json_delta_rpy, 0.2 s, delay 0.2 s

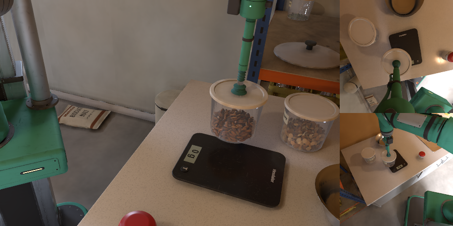R 340 553 158, -1 0 -100, 64 -77 -1, 0. Camera 815 186 480, -77 34 -54, 39 92 2

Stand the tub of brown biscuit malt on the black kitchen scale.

{"arm": {"position": {"x": 23.1, "y": -8.2, "z": -6.1}}}
